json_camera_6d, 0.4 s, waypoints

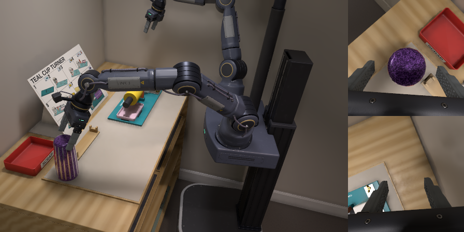R -134 -478 1776, -37 66 65, 53 -43 73, 60. L -376 73 1122, -46 83 30, -47 -52 71, 104. Base. Camera 892, 9 -83 -55
{"right": {"position": [-0.134, -0.478, 1.776], "rotation": [-0.766, -0.614, 0.190, 0.527, -0.430, 0.733], "gripper": 0.060}, "left": {"position": [-0.376, 0.073, 1.122], "rotation": [-0.749, -0.190, -0.635, -0.473, -0.519, 0.713], "gripper": 0.104}, "base": [0.000, 0.000, 0.000]}

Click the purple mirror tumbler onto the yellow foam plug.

{"right": {"position": [-0.135, -0.478, 1.776], "rotation": [-0.766, -0.614, 0.190, 0.527, -0.430, 0.733], "gripper": 0.060}, "left": {"position": [-0.395, 0.126, 1.152], "rotation": [-0.749, -0.184, -0.637, -0.474, -0.524, 0.708], "gripper": 0.104}, "base": [0.000, 0.000, 0.000]}
